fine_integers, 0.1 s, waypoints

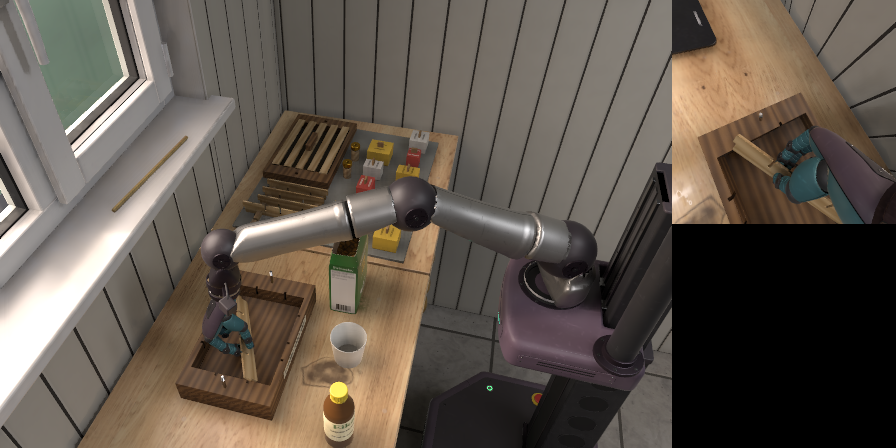R 649 291 70, -51 -12 -85, 71 49 -50, 0, tips 16 37 124, 23 52 124, 7 51 125, -10 41 59, -22 40 54. Base. Camera 284 886 1052, 20 -70 -69, -96 -27 -1
64887,29125,7026,-13058,-23465,5140,0,1556,3727,12378,2300,5216,12439,730,5121,12479,-1006,4055,5888,-2164,4043,5351,0,0,0

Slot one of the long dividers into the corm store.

64694,29071,7826,-13827,-24150,4113,0,1694,4950,11943,2208,4799,12254,598,4400,12117,-1005,4167,5621,-2170,4159,5149,-9,-46,0
